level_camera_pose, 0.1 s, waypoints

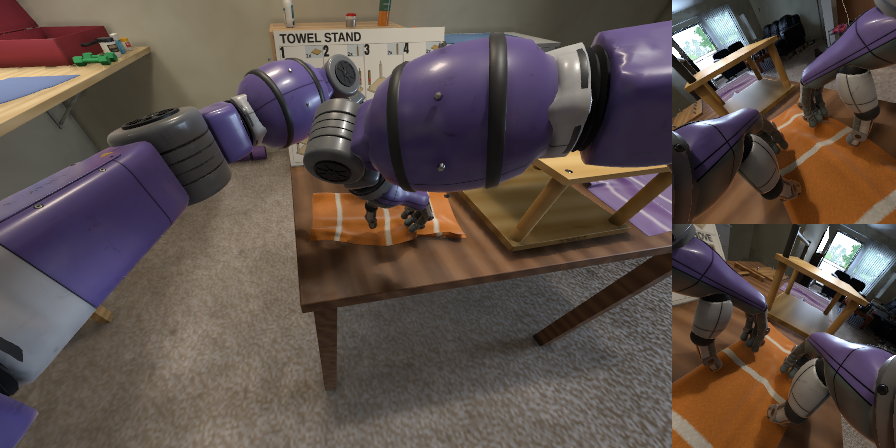R 101 313 324, 0 98 18, 97 -4 22, 49, tips 15 15 124, 21 79 125, 4 79 125, -13 80 122. L 99 314 412, 1 98 -18, -98 4 18, 50, tips 15 -14 125, 21 -79 126, 4 -79 125, -13 -80 122. Base. Head 18 45. Camera 347, 0 71 71, 100 0 0
R525578331500598518597496522049t500500500i500500500m500500500r500500500 L525579353501598482402504518050t500500500i500500500m500500500r500500500 B500500500 E500500

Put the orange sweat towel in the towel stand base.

R525580331499598518597496524050m500501500 L525580353501598482402504517050t500501500i500500501 E497499
